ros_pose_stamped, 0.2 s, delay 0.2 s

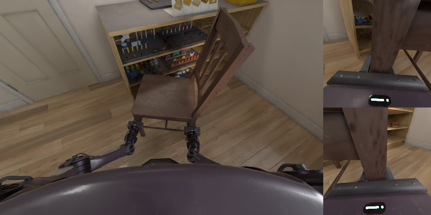R 501 -256 320, 95 -18 -24, -17 -98 8, 34. L 567 157 314, 95 -16 -25, -17 -99 0, 32. Base. Head -3 56. Camera 125 -5 1084, 56 -3 -83, -5 -100 0
right_pose: {position: {x: 0.5015, y: -0.2556, z: 0.3199}, orientation: {x: 0.787, y: -0.040, z: 0.609, w: 0.085}}
right_gripper: {position: 0.0339}
left_pose: {position: {x: 0.5671, y: 0.1572, z: 0.3139}, orientation: {x: 0.788, y: -0.066, z: 0.610, w: 0.051}}
left_gripper: {position: 0.0318}
base: {forward: 0.0000, left: 0.0000, turn_left: 0.000}
head: {pan: -0.050, tilt: 0.969}

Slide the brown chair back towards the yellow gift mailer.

right_pose: {position: {x: 0.5011, y: -0.2554, z: 0.3209}, orientation: {x: 0.788, y: -0.040, z: 0.609, w: 0.080}}
right_gripper: {position: 0.0014}
left_pose: {position: {x: 0.5695, y: 0.1552, z: 0.3162}, orientation: {x: 0.788, y: -0.064, z: 0.611, w: 0.050}}
left_gripper: {position: 0.0003}
base: {forward: 0.0039, left: -0.0121, turn_left: 0.002}
